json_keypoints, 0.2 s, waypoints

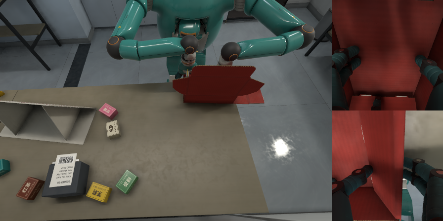R 405 -14 837, 0 4 -100, -1 -100 -4, 45, tips 0 -33 145, 12 29 146, -12 30 146. L 424 124 820, -1 -6 -100, 100 -1 0, 93, tips 0 56 145, 12 -54 147, -12 -54 147. Base. Camera 959 -72 1491, -51 -6 -86, -5 100 -4
{"right": {"points": [405.2, -18.8, 956.4, 405.6, 18.4, 837.7, 404.7, -46.9, 835.3], "thumb": [0.0, -33.3, 144.7], "index": [11.5, 28.7, 146.0], "middle": [-11.5, 29.6, 146.0]}, "left": {"points": [424.4, 131.0, 939.6, 480.2, 123.3, 819.6, 367.3, 124.7, 820.1], "thumb": [0.0, 55.8, 145.2], "index": [11.5, -54.2, 146.9], "middle": [-11.5, -54.1, 146.8]}, "base": [0.0, 0.0, 0.000]}

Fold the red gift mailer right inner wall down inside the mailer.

{"right": {"points": [405.0, -22.0, 949.8, 405.4, 6.7, 830.1, 404.6, -47.6, 829.4], "thumb": [0.0, -27.2, 144.8], "index": [11.5, 24.1, 146.0], "middle": [-11.5, 26.1, 146.0]}, "left": {"points": [420.1, 132.3, 930.8, 479.2, 123.9, 812.3, 366.2, 124.9, 809.8], "thumb": [0.0, 55.2, 145.8], "index": [11.5, -53.3, 147.6], "middle": [-11.5, -54.4, 146.8]}, "base": [0.0, 0.0, -0.001]}
